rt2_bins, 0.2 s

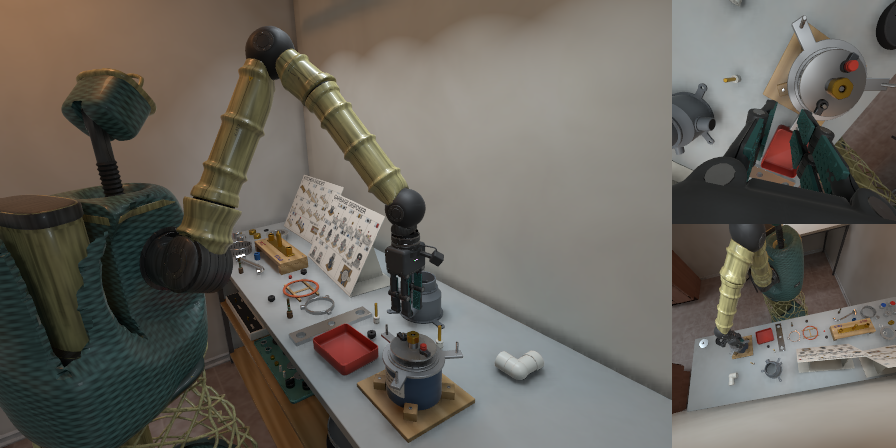R 291 -648 191, -1 -1 -100, -95 31 0, 30. Base. Camera -473 -922 667, 82 48 -32, 49 -87 -7

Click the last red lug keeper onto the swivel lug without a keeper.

0 156 154 122 128 128 128 187 128 128 128
